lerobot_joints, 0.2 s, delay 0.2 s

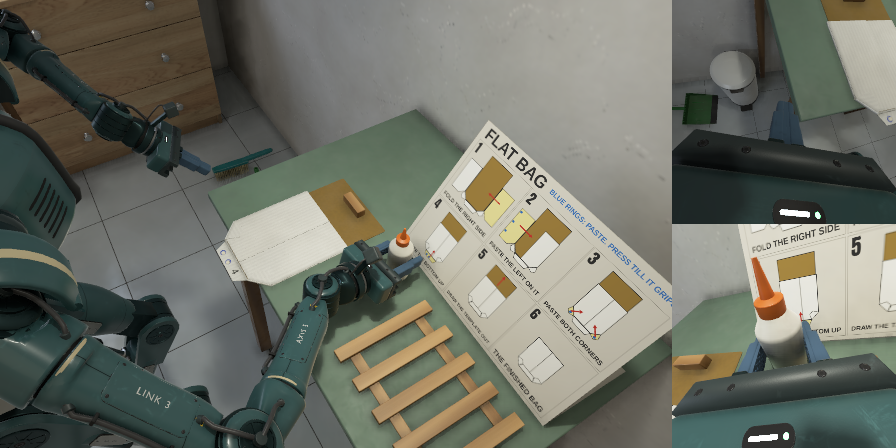R joints 45 43 -74 88 -32 -36 -80, 638 -215 52, 96 13 -23, 13 -99 0, 45. L joints 38 72 -78 135 10 -48 -115, 387 203 39, 65 -27 -71, -39 -92 0, 0. Torso joints 388. Base. Camera 239 -613 837, 32 53 -79, 86 -51 1
{"right_j1.pos": 45.0, "right_j2.pos": 43.4, "right_j3.pos": -74.0, "right_j4.pos": 87.7, "right_j5.pos": -31.9, "right_j6.pos": -35.9, "right_j7.pos": -79.8, "right_grip.pos": 41, "left_j1.pos": 37.9, "left_j2.pos": 71.8, "left_j3.pos": -78.1, "left_j4.pos": 135.0, "left_j5.pos": 10.0, "left_j6.pos": -47.7, "left_j7.pos": -115.0, "left_grip.pos": 0, "t1.pos": 388.3, "forward.pos": 0.0, "left.pos": 0.0, "turn_left.pos": 0.0}

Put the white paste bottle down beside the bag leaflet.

{"right_j1.pos": 44.7, "right_j2.pos": 43.4, "right_j3.pos": -73.9, "right_j4.pos": 87.6, "right_j5.pos": -32.4, "right_j6.pos": -35.7, "right_j7.pos": -79.4, "right_grip.pos": 68, "left_j1.pos": 37.8, "left_j2.pos": 71.7, "left_j3.pos": -78.1, "left_j4.pos": 135.0, "left_j5.pos": 9.9, "left_j6.pos": -47.8, "left_j7.pos": -115.0, "left_grip.pos": 0, "t1.pos": 388.3, "forward.pos": 0.1, "left.pos": 0.0, "turn_left.pos": 0.0}
